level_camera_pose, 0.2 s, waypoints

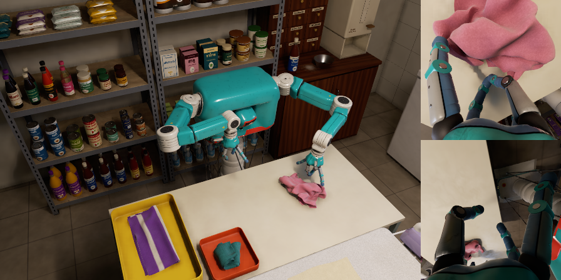R 71 1155 1253, 0 100 0, 60 0 80, 36, tips 0 -25 123, 92 0 112, 0 24 123, -96 0 109. L 462 1248 1207, -13 99 -7, -85 -15 -51, 0, tips 0 2 122, 85 0 117, 0 -5 124, -86 0 116. Base. Camera 1307, -1 64 76, 100 2 0
R518789563500600500560500580036t500500500i500500500m500500500r500500500 L615812552487599493415485449000t500500500i500500500m500500500r500500500 B500500500

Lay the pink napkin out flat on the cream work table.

R518789563500600500560500580037i503500497m500501500r500500501 L615812552488599493414486452000t500497497i501500500m500510493r498500498
